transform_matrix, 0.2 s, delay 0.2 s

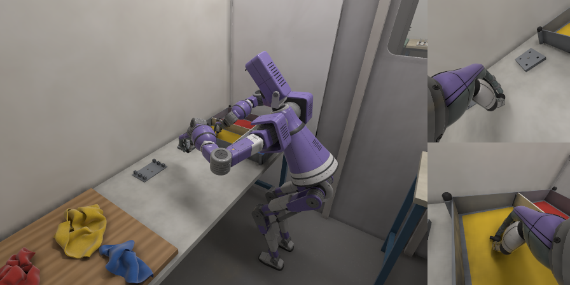R 574 -40 825, 28 29 -92, 73 -69 0, 6, tips 15 32 124, 16 61 125, 7 44 66, -10 41 58. L 503 323 931, -1 0 -100, -100 4 1, 11, tips 15 -34 124, 21 -60 125, 4 -59 126, -13 -54 122. Base. Camera -372 1278 1760, 50 -69 -52, -82 -57 -2
right matrix: 0.628 0.726 0.279 0.574 0.665 -0.688 0.292 -0.040 0.403 0.002 -0.915 0.825; gripper: 0.006; thumb: 0.015 0.032 0.124; index: 0.016 0.061 0.125; middle: 0.007 0.044 0.066; ring: -0.010 0.041 0.058
left matrix: -0.043 -0.999 -0.010 0.503 -0.999 0.043 -0.001 0.323 0.001 0.010 -1.000 0.931; gripper: 0.011; thumb: 0.015 -0.034 0.124; index: 0.021 -0.060 0.125; middle: 0.004 -0.059 0.126; ring: -0.013 -0.054 0.122
base: 0.000 0.000 0.000

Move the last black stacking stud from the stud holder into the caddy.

right matrix: 0.629 0.726 0.279 0.574 0.665 -0.688 0.291 -0.040 0.404 0.003 -0.915 0.838; gripper: 0.000; thumb: 0.017 0.047 0.119; index: 0.018 0.046 0.120; middle: 0.007 0.044 0.063; ring: -0.010 0.042 0.056
left gripper: 0.000; thumb: 0.016 -0.052 0.118; index: 0.021 -0.049 0.121; middle: 0.004 -0.052 0.123
